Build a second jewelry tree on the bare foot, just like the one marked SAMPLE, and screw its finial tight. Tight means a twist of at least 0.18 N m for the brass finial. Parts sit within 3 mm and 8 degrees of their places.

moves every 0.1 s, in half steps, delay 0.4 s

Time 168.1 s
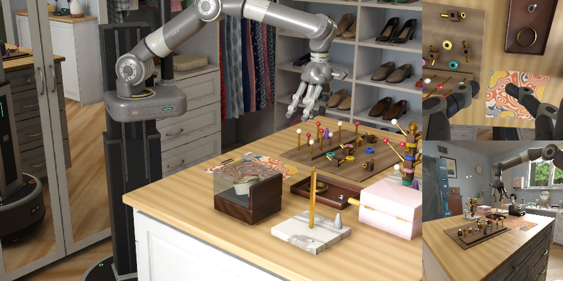C520 R589647728500600500432500426043t500466676i530622659m500532678r470622659e501563770

R506506510 B500500500
R514516522
R526534538
R532554550
R536568556
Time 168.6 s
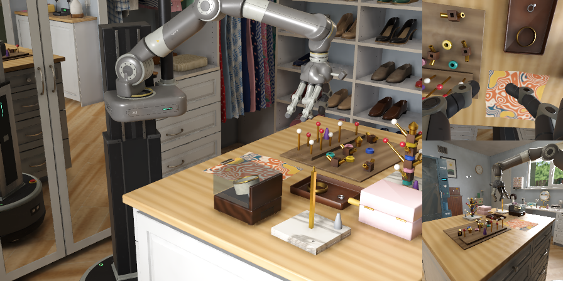C520 R589647729500600500432500427043t500466676i530622659m500532678r470622659e501563770

R540574560
R542576560
R540578560
R538578558
R538576556
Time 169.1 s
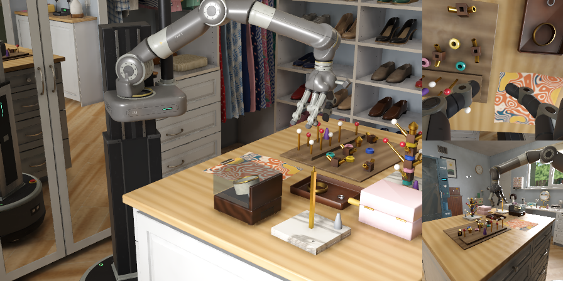C520 R598663743499600500432500427043t500466676i530622659m500532678r470622659e508571775

R532570548
R524560536
R514540520
R504526508
R502512500
